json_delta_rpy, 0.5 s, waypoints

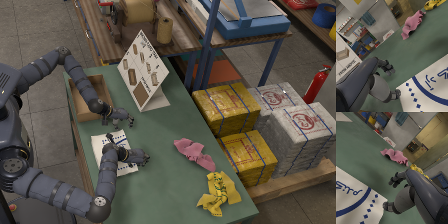R 587 -127 893, 19 1 -98, 98 3 19, 48, tips 15 14 125, 24 77 126, 7 77 126, -10 40 66, -21 39 59. L 588 113 894, 19 -2 -98, -98 4 -19, 47, tips 15 -15 124, 24 -77 125, 7 -77 125, -10 -41 66, -22 -39 59. Base. Camera 226 -1037 2270, 33 62 -72, 93 -36 11

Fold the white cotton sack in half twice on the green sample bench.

{"right": {"position": {"x": -143.2, "y": -45.2, "z": 93.6}, "rotation": {"roll": 2.1, "pitch": 22.3, "yaw": 13.6}, "grip": 0.48, "thumb": {"thumb_x": 0.0, "thumb_y": 2.5, "thumb_z": -0.2}, "index": {"index_x": 0.0, "index_y": -0.2, "index_z": 0.0}, "middle": {"middle_x": -0.2, "middle_y": 0.7, "middle_z": -0.4}, "ring": {"ring_x": 0.0, "ring_y": -0.1, "ring_z": -0.5}, "little": {"little_x": 0.3, "little_y": 0.0, "little_z": 0.0}}, "left": {"position": {"x": -143.2, "y": 46.1, "z": 94.7}, "rotation": {"roll": -1.7, "pitch": 22.5, "yaw": -13.1}, "grip": 0.47, "thumb": {"thumb_x": 0.0, "thumb_y": -1.1, "thumb_z": 0.0}, "index": {"index_x": -0.2, "index_y": -0.8, "index_z": -0.5}, "middle": {"middle_x": 0.4, "middle_y": -0.3, "middle_z": -0.3}, "ring": {"ring_x": 0.0, "ring_y": 0.0, "ring_z": -0.2}, "little": {"little_x": 0.2, "little_y": 0.0, "little_z": 0.0}}}
